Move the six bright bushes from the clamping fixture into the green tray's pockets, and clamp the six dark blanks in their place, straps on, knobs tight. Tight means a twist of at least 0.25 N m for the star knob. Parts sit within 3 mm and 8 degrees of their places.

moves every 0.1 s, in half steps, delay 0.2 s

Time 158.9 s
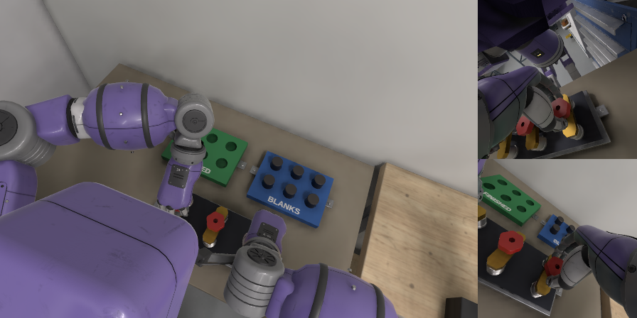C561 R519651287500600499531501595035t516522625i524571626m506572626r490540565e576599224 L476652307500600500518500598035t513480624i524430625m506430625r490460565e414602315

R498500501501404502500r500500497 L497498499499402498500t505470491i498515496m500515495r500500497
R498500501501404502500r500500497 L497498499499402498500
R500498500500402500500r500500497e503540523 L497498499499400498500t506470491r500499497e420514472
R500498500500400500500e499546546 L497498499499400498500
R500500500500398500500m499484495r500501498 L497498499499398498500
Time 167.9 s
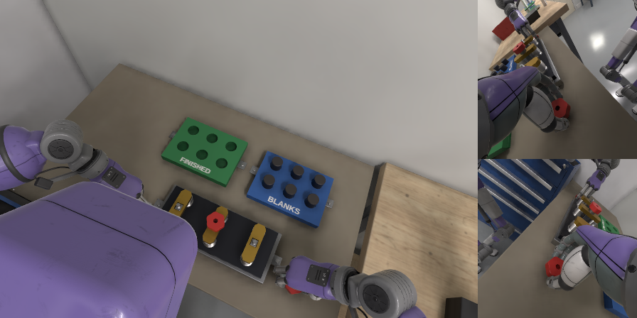C561 R542671267500600500409499541037t514520625i524571625m506573626r489543555e584618189 L445671311499600500409500541037t515482624i524429624m506429626r490457556e359622291

Rt500492500i500509500m500508500r500498504 Lt500507500i500491501m500491500r500502504
Rt501494500r501497506 Lt500506500i500492500r500503506
Rr501498508 Lt500503500r500503507
Lr500501505
R500500500499498498500r500500504 Lr500500504
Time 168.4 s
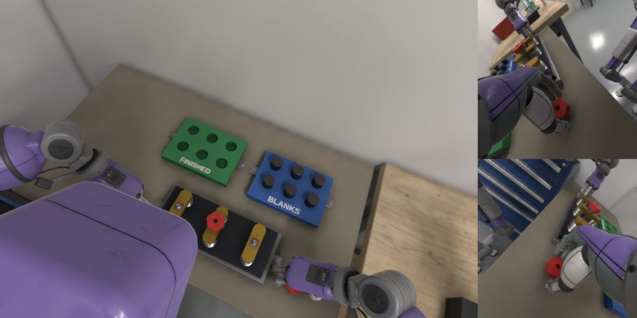C561 R542671267500600500409499541052t514513625i524580625m506580626r490541559e584618189 L445671311499600500409500541052t515487624i524421625m506420626r490459560e359622291

R502500499499496498500 L500500500500498500500
R502488499500496500500 L500488500500496500500
R499462498r500500501 L500464500
R497434499t500505500i500496500m500495500 L501436502t500495500i499504500m500505500
R496412500i499498500m500497500 L501416502i499502500m500503499
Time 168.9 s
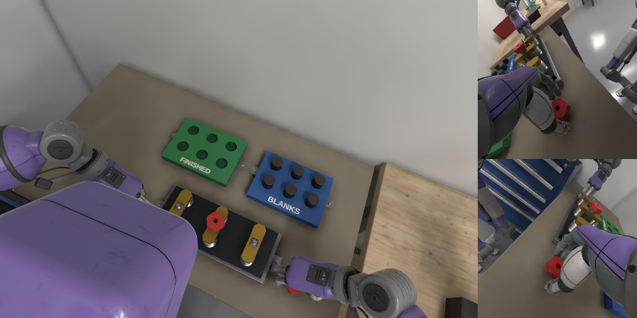C561 R543670267500600500408500539054t515512625i524581625m506582626r490540565e584617189 L445670311499600500408500540054t515488624i524419625m506419626r490460566e359622290

R487414510t500501500 L514416499500500500500t500499500m500502500
R464436529t500501500i500499500m500498500 L544438491t500499500i500501500m500502500e530472527
R445460550t500507499i500496500m500496499r500500499 L575462488t500493499i500504500m500504499r500500499e547466544
R433482565t500501500i500499500m500499500r499500500 L594482486t500499500i500501500m500501500r500500501
R428494567i500499500r500500501 L599494484i500501500r500500501
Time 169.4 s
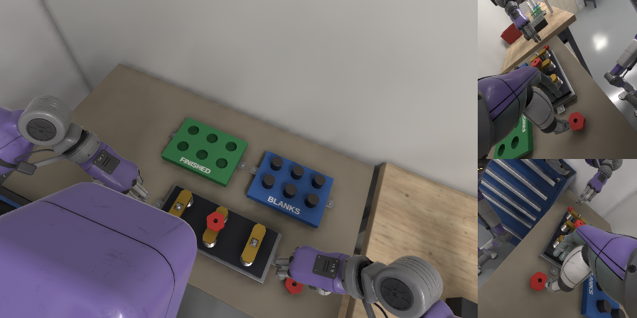C561 R539651269500600500408500539048t515515625i523579625m506578626r490540566e583612193 L449651310500600500408500539048t515485624i523421625m506422625r490460566e363617294

R424502564r500500501 L598500482
R440516550t500499500 L581514487t500501500
R462538530 L549538493e534506521
R484550515 L520550496e509512507
R495542504 L504542499e498510501
